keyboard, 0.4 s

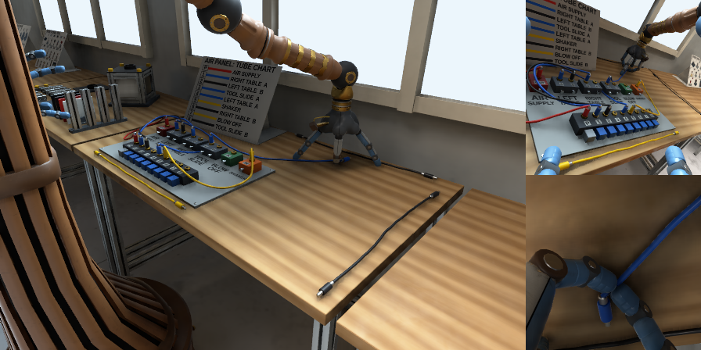R 241 500 1120, 0 100 0, 20 0 98, 0, tips 0 -9 165, 134 0 168, 0 10 165, -132 0 169. L -663 261 1172, 98 -1 19, 5 -95 -32, 195, tips 0 110 179, 110 0 179, 0 -109 179, -109 0 179. Camera 505, 0 44 90, 100 0 0

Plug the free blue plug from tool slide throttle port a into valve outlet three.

R> a2 r17 w1 index -2 0 1 ring 4 0 2
